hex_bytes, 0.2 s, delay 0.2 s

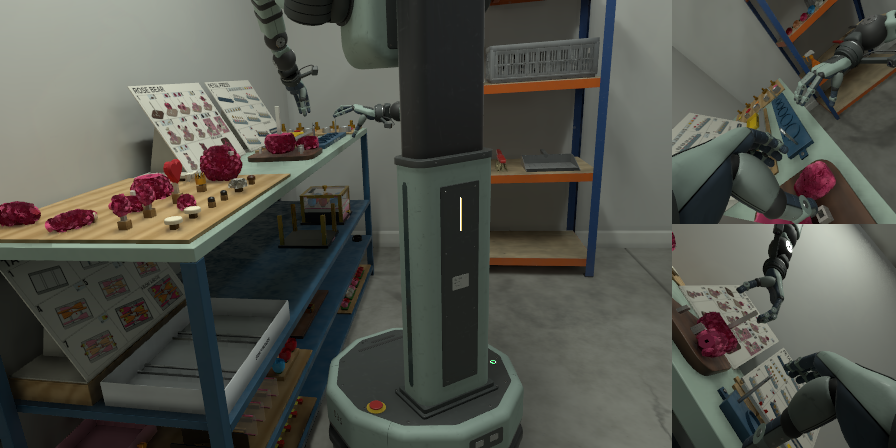R 21 165 1820, -77 62 13, -63 -78 -4, 81, tips 13 -10 103, 18 89 104, 3 89 105, -11 90 102. L -107 99 1684, 15 99 5, -6 6 -100, 60, tips 12 -3 105, 17 -75 105, 3 -76 105, -11 -76 102. Base. Camera 1026, -2 28 96, 100 7 0

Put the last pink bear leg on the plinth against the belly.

8058047FF8008008000008008008008008008008008008008008008007389766E08947EF67440D800800800800800800800800800800800800800800800
